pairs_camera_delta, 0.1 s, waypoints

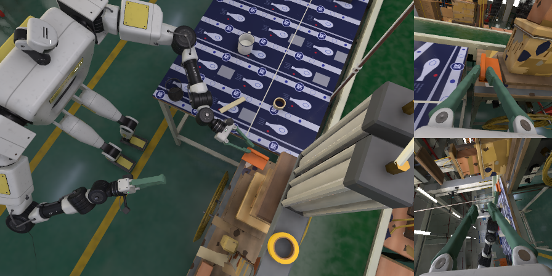R -183 168 1043, 98 -19 5, 1 33 95, 26. L 193 46 1187, 82 56 12, -52 81 -27, 14. Camera 1223, -1 -33 -95

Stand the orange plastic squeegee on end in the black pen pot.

R: position x=+0 y=+0 z=+0 rotation rx=+0.0 ry=-0.3 rz=-0.1 grip=-1 | L: position x=-2 y=-4 z=-2 grip=-14
